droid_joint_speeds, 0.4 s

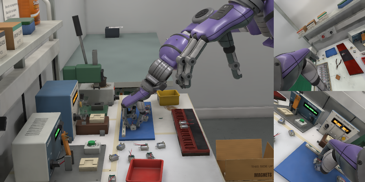R joints 86 80 -89 106 35 -41 70, 478 -408 24, 0 0 -100, 97 -25 0, 7, tips 15 31 124, 15 63 125, 6 44 69, -10 40 61. L joints 94 42 -21 108 53 -115 31, 534 264 370, 0 0 -100, -100 0 0, 96, tips 15 12 123, 21 -106 124, 4 -106 125, -13 -107 122. Torso joints 404. Base. Camera 903 948 570, -30 -91 -28, -95 32 -3

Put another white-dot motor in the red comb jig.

[0.03, 0.03, 0.02, 0.04, 0.05, -0.03, -0.04, 1.00, 0.000, 0.000, 0.000, 0.000, 0.000, 0.000, 0.000, 0.000, -0.009, 0.000, 0.003, -0.008, 0.00, 0.00, 0.00, 0.00, 0.00, 0.00, 0.00, 0.00, 0.000, 0.000, 0.000, 0.000, 0.000, 0.000, 0.000, 0.000, 0.000, 0.000, 0.000, 0.000, 0.000, 0.000, 0.000, 0.000]
